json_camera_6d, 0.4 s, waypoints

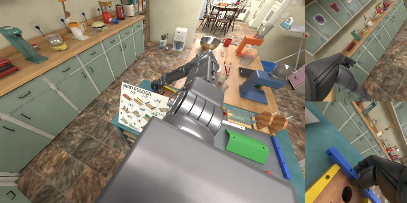R 22 -104 882, 8 47 88, -81 -48 33, 11, tips 12 27 104, 19 50 105, 5 50 106, -9 36 47, -18 35 43. L -501 211 296, -19 45 87, 68 70 -22, 81, tips 13 10 103, 18 -89 104, 3 -90 105, -11 -90 102, -24 -88 86. Base. Head -60 52. Camera 676, 0 -62 -79
{"right": {"position": [0.022, -0.104, 0.882], "rotation": [-0.576, 0.743, -0.341, -0.814, -0.480, 0.328], "gripper": 0.011, "thumb": [0.012, 0.027, 0.104], "index": [0.019, 0.050, 0.105], "middle": [0.005, 0.050, 0.106], "ring": [-0.009, 0.036, 0.047], "little": [-0.018, 0.035, 0.043]}, "left": {"position": [-0.501, 0.211, 0.296], "rotation": [0.708, -0.555, 0.436, 0.681, 0.699, -0.216], "gripper": 0.081, "thumb": [0.013, 0.010, 0.103], "index": [0.018, -0.089, 0.104], "middle": [0.003, -0.090, 0.105], "ring": [-0.011, -0.090, 0.102], "little": [-0.024, -0.088, 0.086]}, "base": [0.000, 0.000, 0.000], "head": [-1.046, 0.907]}

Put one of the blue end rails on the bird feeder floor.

{"right": {"position": [0.022, -0.098, 0.890], "rotation": [-0.575, 0.742, -0.343, -0.814, -0.479, 0.329], "gripper": 0.000, "thumb": [0.014, 0.044, 0.098], "index": [0.018, 0.042, 0.102], "middle": [0.005, 0.042, 0.101], "ring": [-0.009, 0.036, 0.047], "little": [-0.018, 0.035, 0.042]}, "left": {"position": [-0.502, 0.211, 0.297], "rotation": [0.708, -0.554, 0.437, 0.681, 0.700, -0.216], "gripper": 0.081, "thumb": [0.013, 0.010, 0.103], "index": [0.018, -0.089, 0.104], "middle": [0.003, -0.090, 0.105], "ring": [-0.011, -0.090, 0.102], "little": [-0.024, -0.088, 0.086]}, "base": [0.000, 0.000, 0.000], "head": [-1.044, 0.907]}
